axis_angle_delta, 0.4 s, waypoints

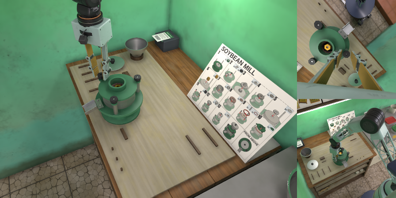R 623 331 194, 0 0 -100, -63 77 0, 40. Base. Camera 463 -462 835, 31 62 -72, 90 -44 0

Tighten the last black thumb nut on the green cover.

position: 0.0 0.0 0.0; rotation: 0.00 0.00 1.00 12.8; gripper: 4.0
base: 0.0 0.0 0.0
